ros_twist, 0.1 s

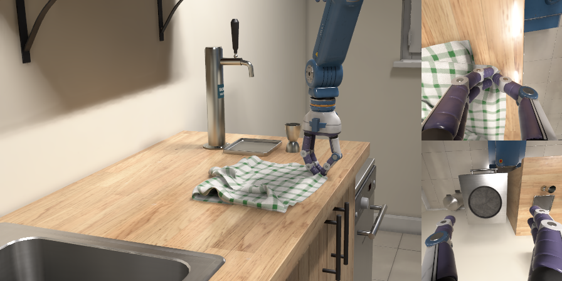R 532 -235 1334, 0 0 -100, 0 100 0, 126, tips 0 -75 146, 12 74 147, -12 74 147. L 407 349 928, 3 -1 -100, -98 19 -3, 0, tips 0 10 145, 12 -4 147, -12 -6 147. Camera 76 1709 1340, 40 -88 -23, -91 -41 -4

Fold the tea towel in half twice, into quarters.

right_twist: {linear: {x: 0.000, y: 0.000, z: 0.000}, angular: {x: 0.00, y: 0.00, z: 0.00}}
right_gripper: {position: 0.126}
right_thumb: {thumb_x: 0.000, thumb_y: 0.000, thumb_z: 0.000}
right_index: {index_x: 0.000, index_y: 0.000, index_z: 0.000}
right_middle: {middle_x: 0.000, middle_y: 0.000, middle_z: 0.000}
left_twist: {linear: {x: 0.000, y: 0.000, z: 0.000}, angular: {x: 0.00, y: 0.00, z: 0.00}}
left_gripper: {position: 0.000}
left_thumb: {thumb_x: 0.000, thumb_y: 0.000, thumb_z: 0.000}
left_index: {index_x: 0.000, index_y: 0.000, index_z: 0.000}
left_middle: {middle_x: 0.000, middle_y: 0.000, middle_z: 0.000}
